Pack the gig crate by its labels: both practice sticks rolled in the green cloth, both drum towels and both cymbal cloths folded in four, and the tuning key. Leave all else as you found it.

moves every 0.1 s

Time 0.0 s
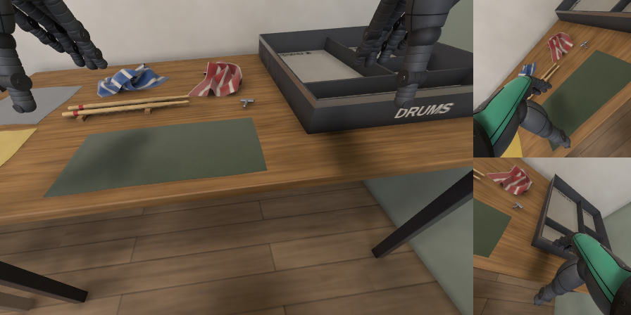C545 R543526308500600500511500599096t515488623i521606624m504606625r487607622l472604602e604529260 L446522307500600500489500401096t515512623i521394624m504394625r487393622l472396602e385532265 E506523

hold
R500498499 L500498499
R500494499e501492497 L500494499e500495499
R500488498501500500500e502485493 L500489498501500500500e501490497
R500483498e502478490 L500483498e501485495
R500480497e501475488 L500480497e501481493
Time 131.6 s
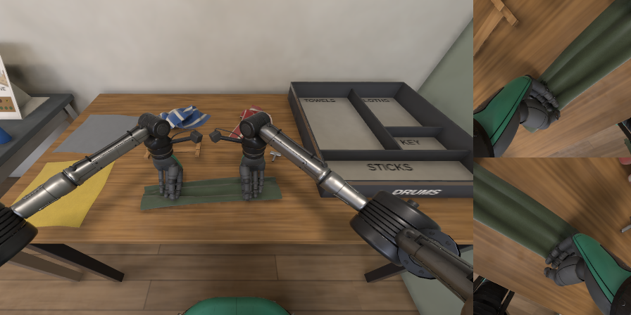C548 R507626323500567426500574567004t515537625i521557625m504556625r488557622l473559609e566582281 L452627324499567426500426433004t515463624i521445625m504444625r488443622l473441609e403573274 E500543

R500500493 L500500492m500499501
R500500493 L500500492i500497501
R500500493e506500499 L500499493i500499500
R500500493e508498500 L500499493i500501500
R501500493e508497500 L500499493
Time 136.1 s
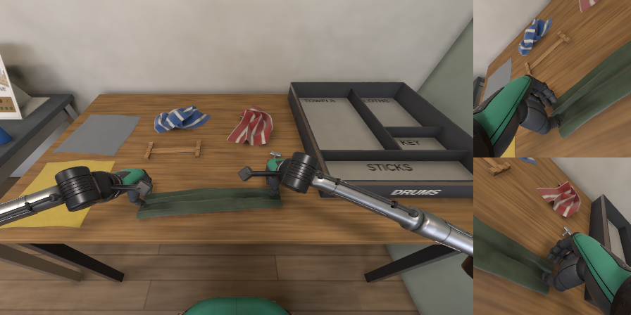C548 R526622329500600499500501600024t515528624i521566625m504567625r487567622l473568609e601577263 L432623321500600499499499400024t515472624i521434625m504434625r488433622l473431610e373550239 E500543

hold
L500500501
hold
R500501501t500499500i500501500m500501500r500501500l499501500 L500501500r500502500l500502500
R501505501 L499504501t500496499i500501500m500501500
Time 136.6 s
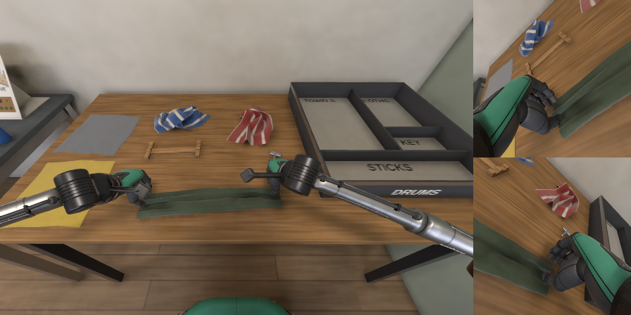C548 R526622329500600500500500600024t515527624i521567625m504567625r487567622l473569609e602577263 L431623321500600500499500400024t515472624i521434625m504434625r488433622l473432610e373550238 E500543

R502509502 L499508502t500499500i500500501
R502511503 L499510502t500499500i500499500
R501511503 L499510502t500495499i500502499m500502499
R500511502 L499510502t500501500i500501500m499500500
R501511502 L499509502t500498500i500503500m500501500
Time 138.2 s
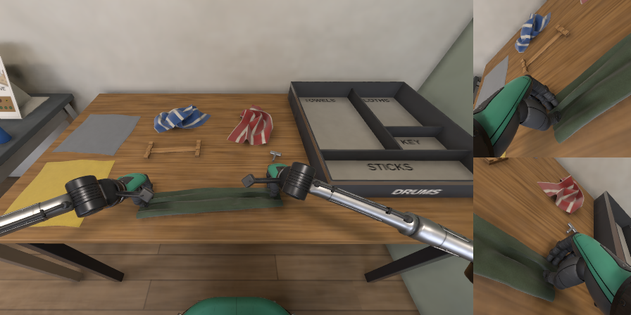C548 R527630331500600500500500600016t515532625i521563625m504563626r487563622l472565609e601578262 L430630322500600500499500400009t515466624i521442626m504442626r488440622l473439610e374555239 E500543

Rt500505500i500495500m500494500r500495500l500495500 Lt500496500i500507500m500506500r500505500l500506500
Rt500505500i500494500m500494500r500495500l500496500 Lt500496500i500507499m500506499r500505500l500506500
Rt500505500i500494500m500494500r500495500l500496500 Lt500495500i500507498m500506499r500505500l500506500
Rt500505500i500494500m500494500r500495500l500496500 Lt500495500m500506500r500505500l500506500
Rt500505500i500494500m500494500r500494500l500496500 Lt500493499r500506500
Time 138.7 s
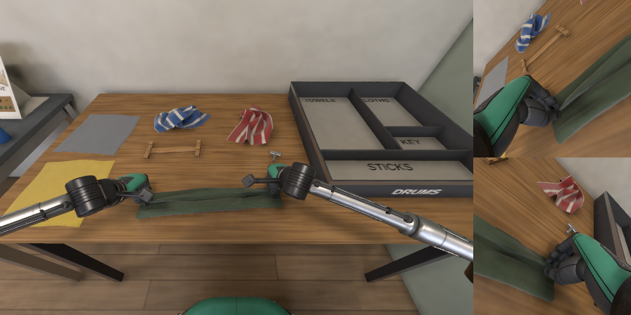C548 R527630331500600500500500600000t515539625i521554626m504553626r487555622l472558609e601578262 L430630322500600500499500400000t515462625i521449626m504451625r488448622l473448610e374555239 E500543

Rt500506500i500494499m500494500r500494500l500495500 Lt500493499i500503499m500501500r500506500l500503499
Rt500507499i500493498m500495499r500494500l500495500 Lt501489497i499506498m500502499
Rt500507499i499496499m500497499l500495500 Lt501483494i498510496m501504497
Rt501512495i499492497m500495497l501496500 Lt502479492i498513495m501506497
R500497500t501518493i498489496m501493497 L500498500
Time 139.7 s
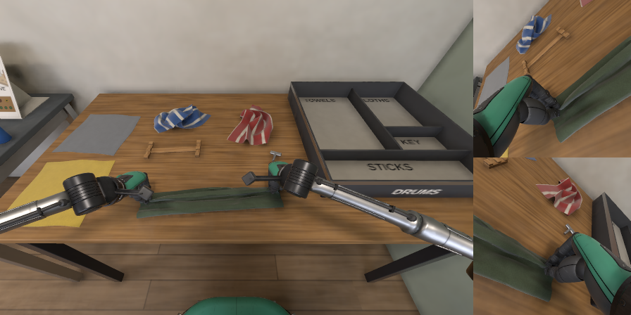C548 R527627331500600500500500600000t514539626i519551626m504549626r487547622l473549609e602577262 L431628322500600500499500400000t515460625i521449626m504452626r488453622l473451609e374553239 E500543

R499492497501500500500 L500491500501500500500
R500491496 L501490499
R501490495502500499500 L501490498502500500500
R501489495502500500500 L500489497503500500500
R500489494503500500500 L499489496503500500500
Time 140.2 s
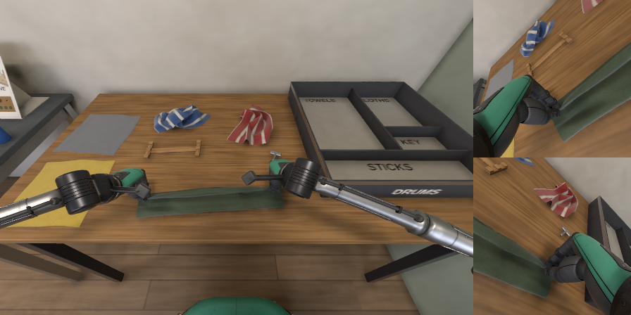C548 R527622329500600502500498600000t514539626i519551626m504549626r487547622l473549609e603576262 L431623322500600503499503400000t515460625i521449626m504452626r488453622l473451609e373550238 E500543

R500488493504500500500 L500488495504500500500
R501487491504500500500 L500487494504500500500
R501487491504500500500 L500487494504500500500
L500491496
R500497498
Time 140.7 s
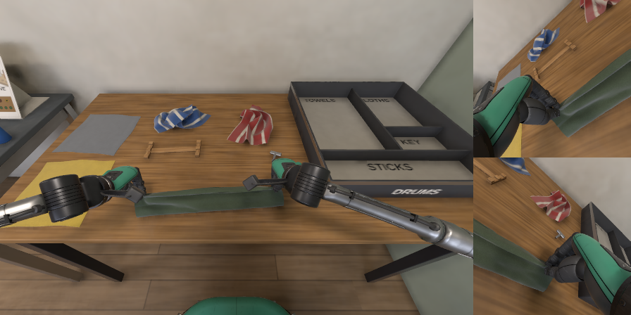C548 R527617326500600509500491600000t514539626i519551626m504549626r487547622l473549609e605575260 L431617320500600509499509400000t515460625i521449626m504452626r488453622l473451609e371543236 E500543

hold
hold
hold
hold
hold
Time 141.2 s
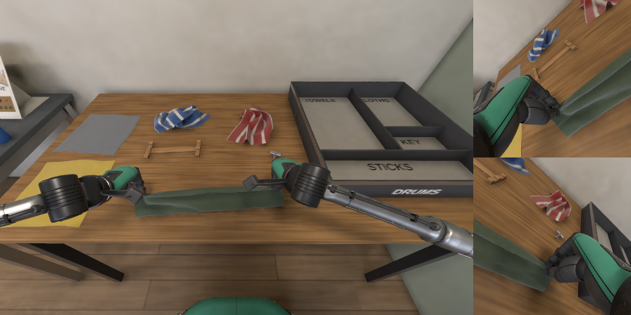C548 R527617326500600509500491600000t514539626i519551626m504549626r487547622l473549609e605575260 L431617320500600508499508400000t515460625i521449626m504452626r488453622l473451609e371543236 E500543

hold
hold
hold
hold
hold
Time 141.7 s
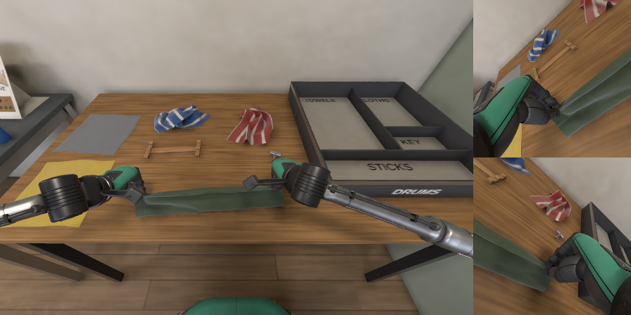C548 R527617326500600509500491600000t514539626i519551626m504549626r487547622l473549609e605575260 L431617320500600508499508400000t515460625i521449626m504452626r488453622l473451609e371543236 E500543

hold
hold
hold
hold
hold
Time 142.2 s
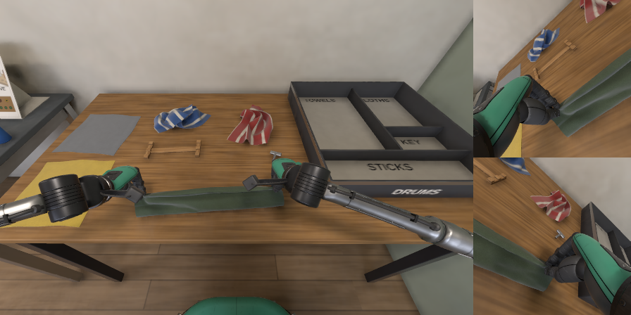C548 R527617326500600509500491600000t514539626i519551626m504549626r487547622l473549609e605575260 L431617320500600508499508400000t515460625i521449626m504452626r488453622l473451609e371543236 E500543

hold
R500500493498500500500 L500500495498500500500
R500499487495500500500 L501500490495500500500
R501499483493500500500 L501499487493500500500
R501499484493500500500 L501499487493500500500
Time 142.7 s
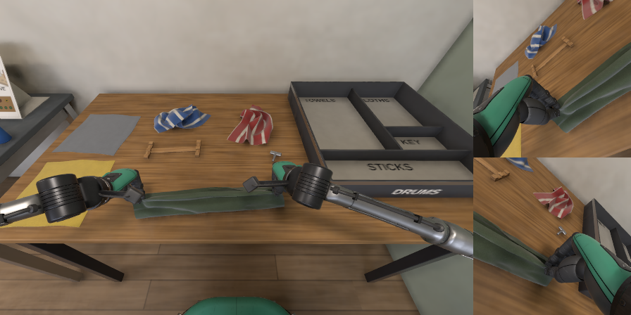C548 R528617321500600503500497600000t514539626i519551626m504549626r487547622l473549609e606575259 L431617316500600503499503400000t515460625i521449626m504452626r488453622l473451609e371542235 E500543

R500500485494500500500 L500500488494500500500
R500500486495500500500 L499501488495500500500
R500499487495500500500e502496501 L499501489495500500500
R500499487495500500500 L500501489495500500500
R500500487496500500500 L501501490496500500500
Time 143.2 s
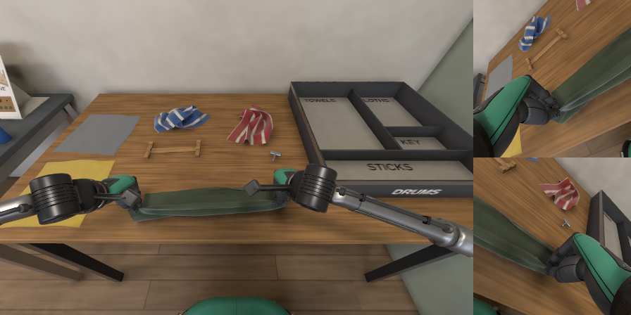C548 R528616314500600494500506600000t514539626i519551626m504549626r487547622l473549609e607574259 L431618310500600494499494400000t515460625i521449626m504452626r488453622l473451609e371539235 E500543

R500502487497500500500 L500502491497500500500
R500504487497500500500 L499504491497500500500
R500505487497500500500 L499505491497500500500
R499507487497500500500 L500506491497500500500
R499508488497500500500 L500507491
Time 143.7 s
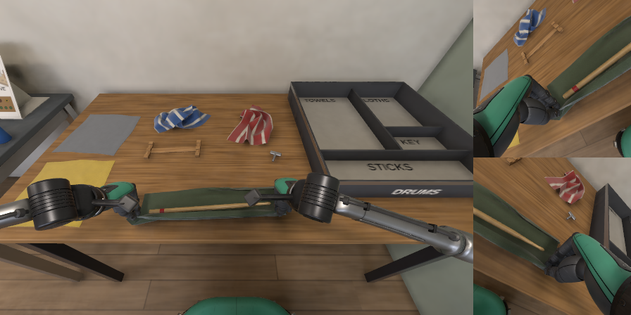C548 R528618308500599489500511599000t514539626i519551626m504549626r487547622l473549609e608574257 L431619306499599489499489401000t515460625i521449626m504452626r488453622l473451609e370537234 E500543

R500509489 L500508491498500500500
R500509490498500500500 L500508492
R500509491 L500507493499500500500
R500508492 L500507494499500500500
R500507493 L500507494
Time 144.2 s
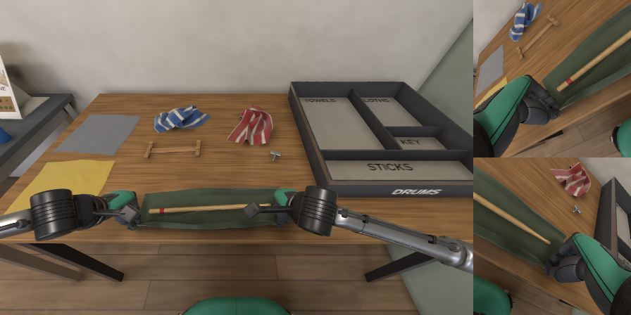C548 R527623302500599486500514599000t514539626i519551626m504549626r487547622l473549609e608575254 L431624302500599486499486401000t515460625i521449626m504452626r488453622l473451609e370537234 E500543

R500507494 L500507495
R500508494 L500507495
R501508494 L500507495
R501507494 L500507495
R500507495 L500507496
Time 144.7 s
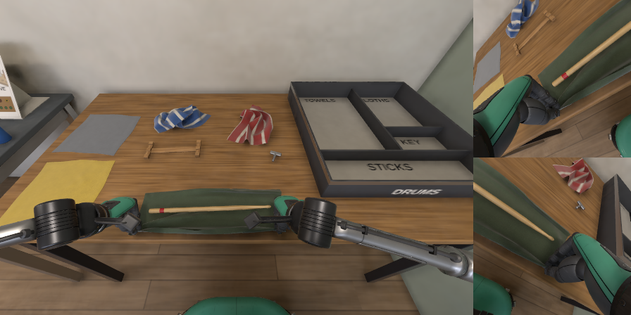C548 R528627299500599486500514599000t514539626i519551626m504549626r487547622l473549609e609576252 L431627299499599486499486401000t515460625i521449626m504452626r488453622l473451609e370538233 E500543

R499507496 L500507497
R499506498 L500507498
R500504499 L500504499
hold
hold
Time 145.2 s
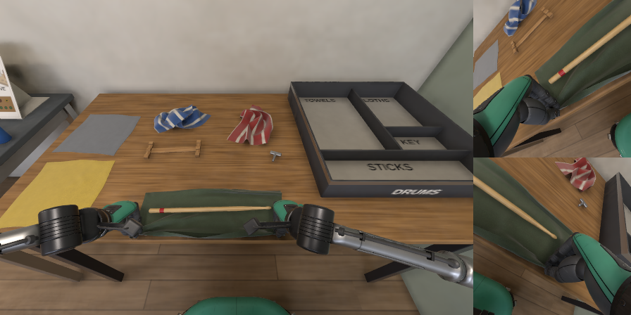C548 R527630298500599486500514599000t514539626i519551626m504549626r487547622l473549609e609576251 L431630298500599486499486401000t515460625i521449626m504452626r488453622l473451609e370539233 E500543

hold
R500499499t502520492i501490496m500496497r500501500l499501500 Lt502482493i499511496m500504497r500498500l499498501
Rt502508496i502502500m500504499r500508500l498508501 L500499500t501493497i499501499m500495499r499492500l499492501
Rt501494498i501511500m500512500r500514500l499513501 Lt500507499i499489501m500490499r499484500l499485501
R500499500t500490499i500515500m501512500r500516500l500514500 Lt500511499i499486500m500484501r500487500l500484500
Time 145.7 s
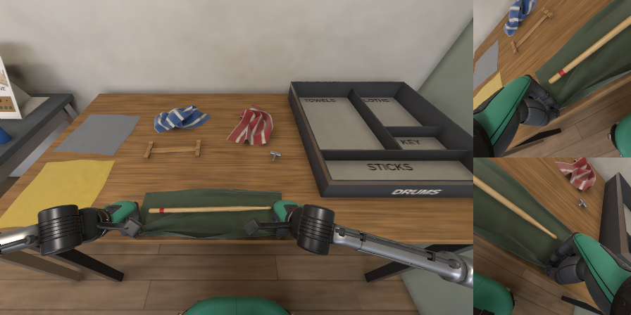C548 R527629298500599486500514599000t515539624i521553626m504554625r487555622l472557610e609576251 L431630298499599486499486401000t514462625i521448626m504447625r487445622l472443610e370539233 E500543

Rt500487500i499512498m500512500 Lt501512500i500484500m500487501r501492499l501491499
Rt500493501i500507500l501506499 Lt500507500i500492498m500493500r500494500l501495499
Lt500502500r500496500
Rl500502500
Rt500501500 Li500501500
R500499500 L500499500
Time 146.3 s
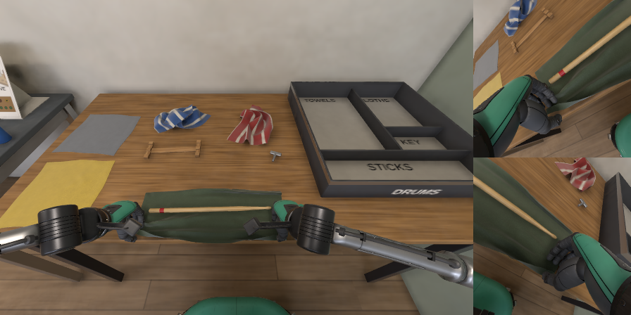C548 R527629298500599486500514599023t515528625i521566626m504566625r487566622l473568609e609576251 L431630298499599486499486401023t515472624i521434626m504435625r487434622l473432609e370539233 E500543

R500497500 L500498501
R501495501 L500496502
R502494502 L500493502
R502492504499500500500 L501491503499500500500
R503489505498500500500 L500489504498500500500
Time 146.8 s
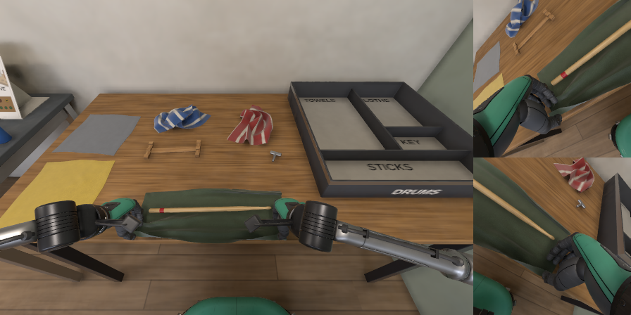C548 R528627299500599486500514599022t515528625i521566626m504566625r487566622l472568609e609576252 L431627299499599486499486401022t515472624i521435626m504434625r487434622l473432609e370538233 E500543

R503487506 L500487506
R504485507498500500500 L499484507498500500500
R505483508497500500500 L500483508497500500500
R506482509497500499500 L499481510497500500500
R506481510497500500500e502489509 L499480511497500500500
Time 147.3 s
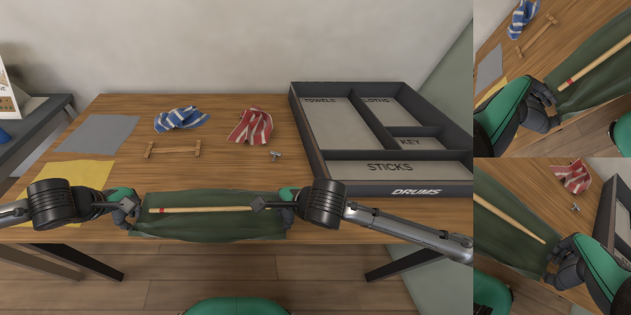C548 R530619302500598482501518598022t515528625i521566626m504566625r487566622l472568609e610573254 L430620303499598482500482402022t515472624i521435626m504434625r487434622l473432609e370537234 E500543

R505483509498500500500 L499483509497500500500
L500491505
R501498501499500500500
hold
hold
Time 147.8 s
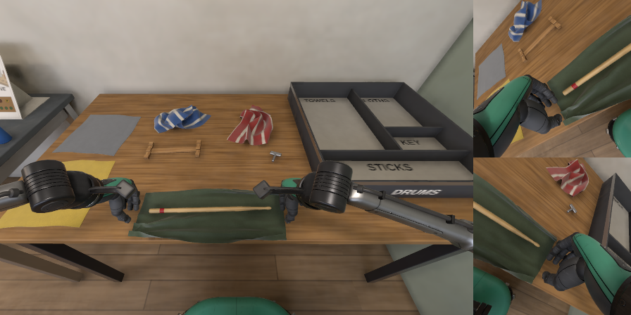C548 R531615304500598479500521598022t515528625i521566626m504566625r487566622l472568609e610570257 L430615305499598479499479402022t515472624i521435626m504434625r487434622l473432609e370538235 E500543

R510483504497500500500t500497500i500502500m500502500r500503500l500503500
R521467508494500500500t500492500i500508500m500508500r500508500l500508500
R529460510493500500500t500487500i500513500m500513500r500511500l500513500
R531464509493500500500t500484500i500516500m500516500r500512500l500514500
R533471508493500500500t500483500i500517500m500517500r500514500l500515499
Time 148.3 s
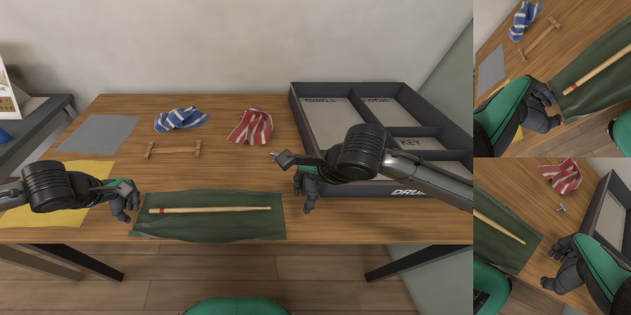C548 R541602307500596471501529596049t515515625i521579626m504579625r487577622l472581609e615562256 L430616305499598479500479402022t515472624i521435626m504434625r487434622l473432609e370538235 E500543

R535478508494500500500t500482500i500517500m500517500r500517500l500514497
R538486509495500500500t500482499i500516499m500517500r500520500l500513495
R541491510495500500500t500484498i500512499m500516500r500516499l500513494
R546494510495500499500i500507499r500510499
R551495510496500499500t500495499i500505499r500506500
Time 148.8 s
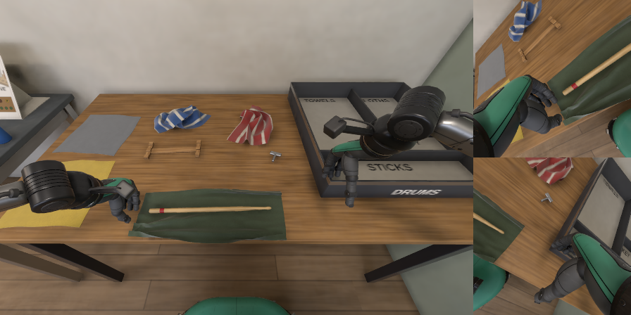C548 R561595312500593462500538593096t515490623i521603625m504605625r487603622l472603603e622551248 L430616305500598479500479402022t515472624i521435626m504434625r487434622l473432609e370538235 E500543

R554496509497500500500
R556497509497500500500
R557497509496500500500
R557497510496500500500
R557498510497500500500
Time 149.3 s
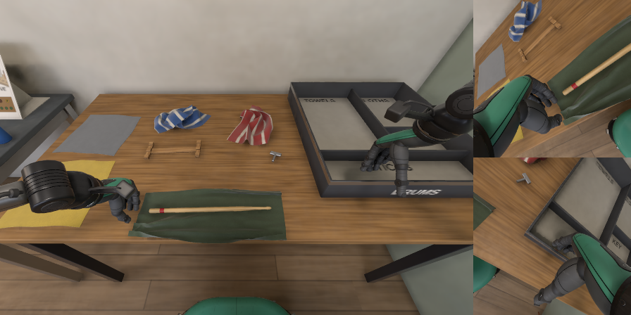C548 R589593316499590456500544590096t515488623i521606624m504606625r487607622l472604602e626540239 L430615305500598479500479402022t515472624i521435626m504434625r487434622l473432609e370538235 E500543

R556498509498500499500
R554499509498500499500
R552499508
R548500507
R545500504
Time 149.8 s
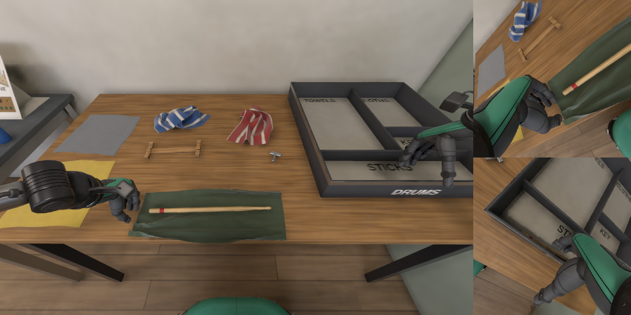C548 R616592320499589454500546589096t515488623i521606624m504606625r487607622l472604602e626538237 L430615305499598479500479402022t515472624i521435626m504434625r487434622l473432609e370538235 E500543

R543504503
R543507502499500499500
R541513502
R538517502
R530520501
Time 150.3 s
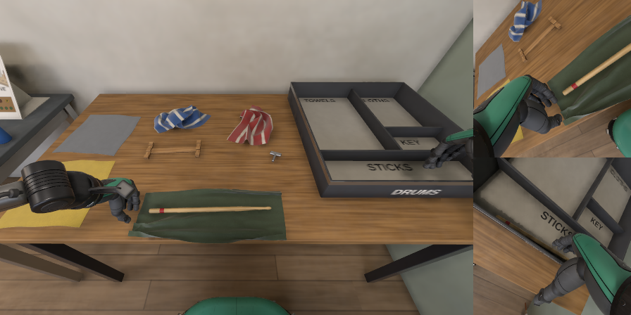C548 R637597321500588453500547588096t515488623i521606624m504606625r487607622l472604602e626542240 L430615305499598479500479402022t515472624i521435626m504434625r487434622l473432609e370538235 E500543

R521520500
R511518500
R504516499
R500515498
R499515497
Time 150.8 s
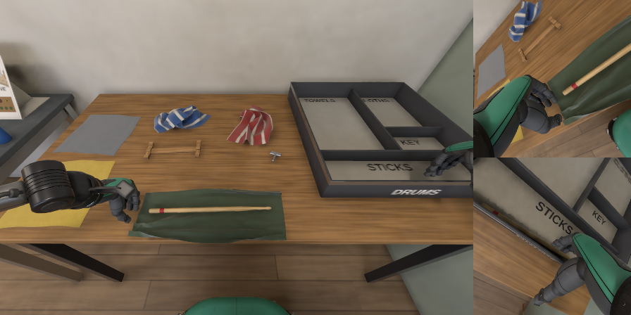C548 R642606321500588453500547588096t515488623i521606624m504606625r487607622l472604602e625545241 L430615305499598479500479402022t515472624i521435626m504434625r487434622l473432609e370538235 E500543

R500514497501500500500
R500515497
R500515497
R499514496
R500509497
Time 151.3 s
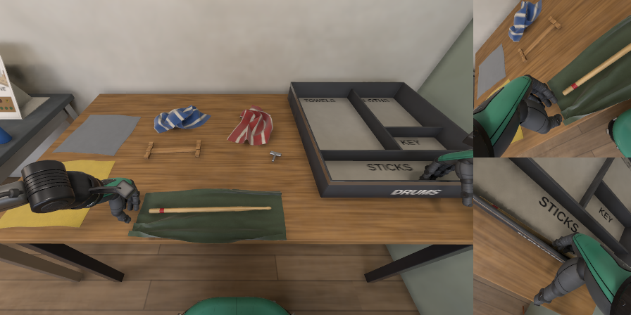C548 R642614319500588453500547588096t515488623i521606624m504606625r487607622l472604602e625545240 L430615305499598479500479402022t515472624i521435626m504434625r487434622l473432609e370538235 E500543

hold
hold
hold
R499503499
R499507498
R499509497
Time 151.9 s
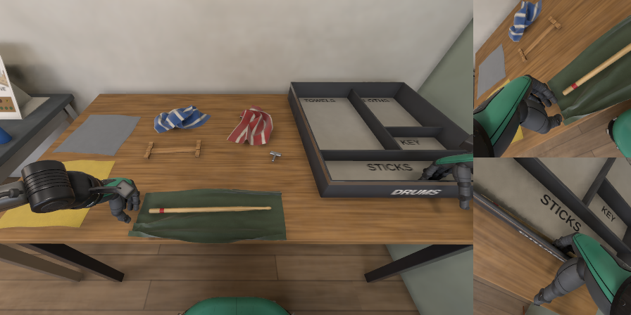C548 R642616319500588453500547588096t515488623i521606624m504606625r487607622l472604602e625545240 L430616305499598479500479402022t515472624i521435626m504434625r487434622l473432609e370538235 E500543

R500508498
R500507499
R500506499
R500506500
R500505501
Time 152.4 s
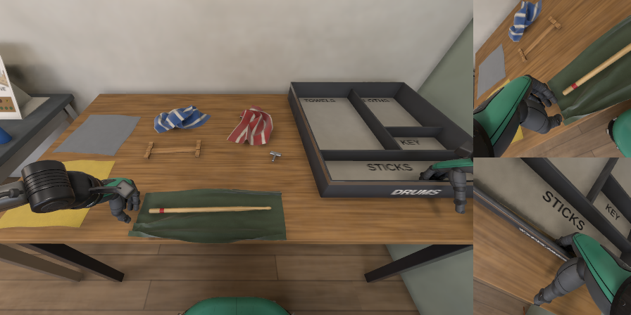C548 R642620318500588453500547588096t515488623i521605624m504606625r487607622l472604602e625546240 L430615305499598479500479402022t515472624i521435626m504434625r487434622l473432609e370538235 E500543

R500505502e499501503
R500504502e499500504
R499503503e499502504
R499502503
R500502503
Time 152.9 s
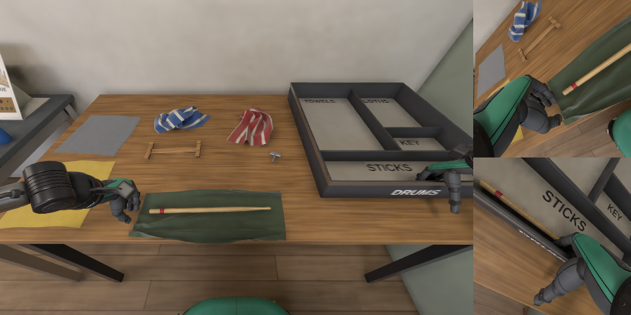C548 R642622319500588453500547588096t515488623i521606624m504605625r487607622l472604602e624548242 L430616305499598479500479402022t515472624i521435626m504434625r487434622l473432609e371538235 E500543

R500500503
R500501504 L500499500
R500501505
R501500505m501502500
R501500505
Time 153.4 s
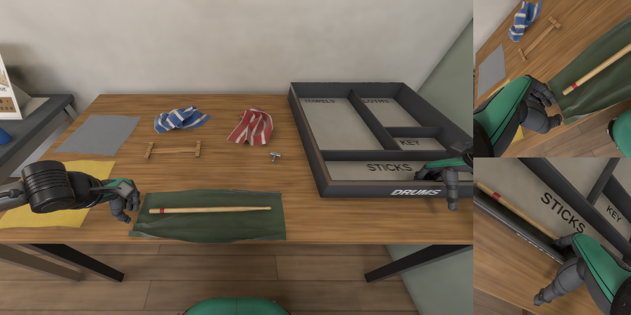C548 R642622321500589454500546589096t515488623i521606624m504605626r487607622l472604602e624550243 L430616305499598479500479402022t515472624i521435626m504434625r487434622l473432609e371538235 E500543

R501501506
R500501507m500502499
R500501506
R499501507
R500501507
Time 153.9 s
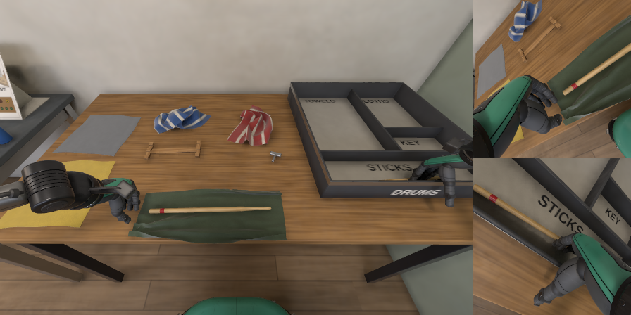C548 R642622325500589454500546589096t515488623i521606624m505606625r487607622l472604602e622552247 L430616305499598479500479402022t515472624i521435626m504434625r487434622l473432609e371538235 E500543

R500502507
Rm499503500
hold
hold
R500501500
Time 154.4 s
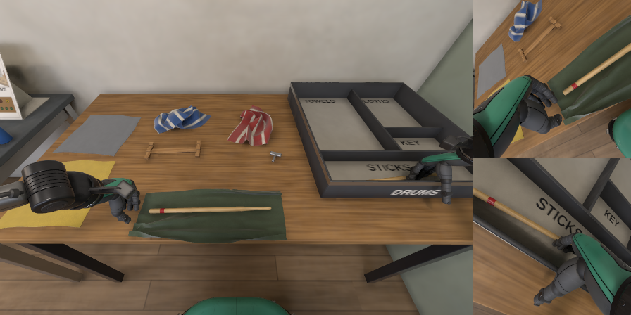C548 R642622326500589454500546589096t515488623i521606624m504606625r487607622l472604602e622553248 L430616305499598479500479402022t515472624i521435626m504434625r487434622l473432609e371538235 E500543

hold
R500497500
R499489498m500502499
R499481498
R498478498m500499500
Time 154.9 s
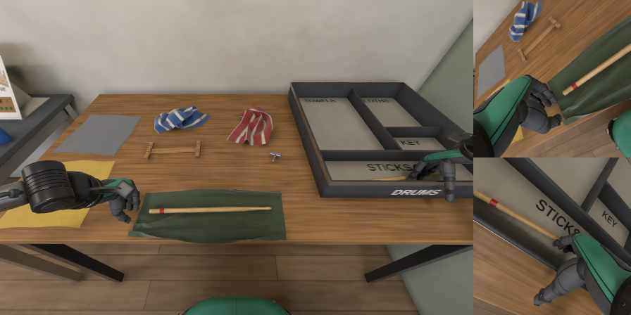C548 R642620326500589454500546589096t515488623i521606624m504608625r487607622l472604602e622551247 L430616305499598479500479402022t515472624i521435626m504434625r487434622l473432609e370538235 E500543

R498480499m500498501
R498482499
R497484500
R496486502501499500500
R495487506503498500500
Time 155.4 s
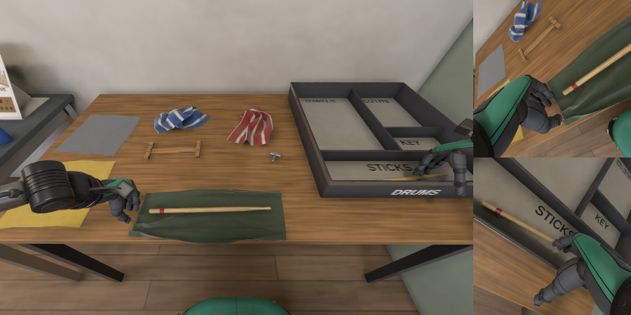C548 R640610326500589454500546589096t515488623i521606624m504606626r487607622l472604602e623548246 L430616305499598479500479402022t515472624i521435626m504434625r487434622l473432609e370538235 E500543

R493488510506497500500
R492489513508496501500
R491491515509496501500
R493493513507497501500
R496496507504498500500
